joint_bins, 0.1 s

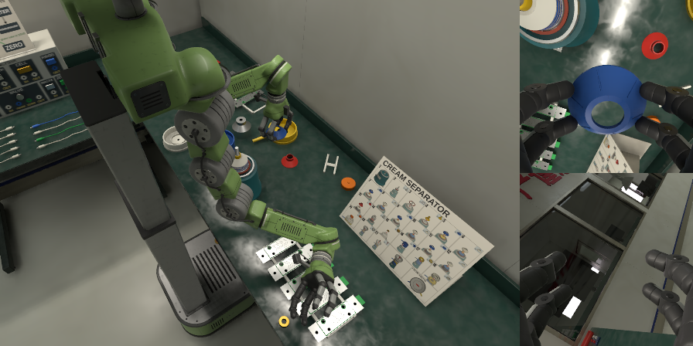R joints 50 -2 7 73 41 115 32, 105 -607 1030, -77 -61 19, -45 30 -84, 74, tips 19 -45 146, 18 45 146, -18 45 146, -18 -45 147. L joints -38 -23 92 46 117 153 -7, 392 -54 1078, -1 -2 -100, 95 33 -1, 56, tips 19 36 137, 18 -36 137, -18 -35 136, -18 37 137. Torso joints 828. Base. Camera -136 -773 1919, 34 54 -77, 83 -55 -2

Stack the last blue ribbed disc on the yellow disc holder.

132 126 130 131 138 128 122 151 128 128 128 128 128 128 128 128 128 128 128 128 128 119 131 134 126 131 124 84 128 128 128 128 128 128 128 128 128 128 128 128 126 128 128 128
